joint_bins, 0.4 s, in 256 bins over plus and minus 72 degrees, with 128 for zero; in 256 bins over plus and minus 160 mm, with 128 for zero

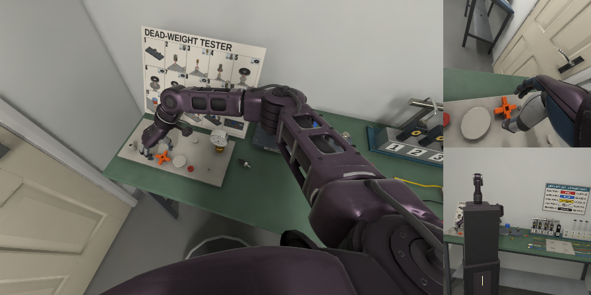R joints 72 12 -89 77 101 -56 -50, 458 113 56, -1 0 -100, -26 97 0, 52, tips 13 7 105, 20 72 105, 5 71 105, -9 34 55, -18 33 50. Torso joints 742. Base. Head -12 58. Camera 119 -16 569, 52 -11 -85, -21 -98 0

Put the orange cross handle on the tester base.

124 126 128 123 127 129 123 163 128 128 128 128 128 128 128 128 128 128 128 128 128 128 128 128 128 128 128 128 128
